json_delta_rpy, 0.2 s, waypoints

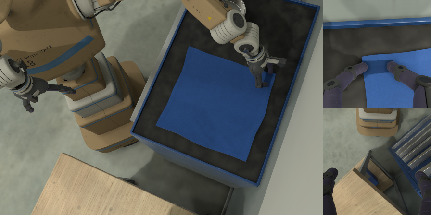R 283 4 1121, 0 0 -100, 0 100 0, 126, tips 0 -74 146, 0 74 147. L 457 689 977, 30 30 -90, 70 -71 0, 32, tips 0 24 146, 0 -24 146. Camera 715 351 1947, -30 -3 -95, 37 92 -15

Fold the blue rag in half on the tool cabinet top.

{"right": {"position": {"x": 0.0, "y": 0.0, "z": -0.1}}, "left": {"position": {"x": -0.8, "y": -0.4, "z": -5.3}, "rotation": {"roll": -0.3, "pitch": 0.2, "yaw": 0.0}, "grip": 0.28, "thumb": {"thumb_x": 0.0, "thumb_y": 1.8, "thumb_z": 0.9}, "index": {"index_x": 0.0, "index_y": -1.0, "index_z": 0.2}}}
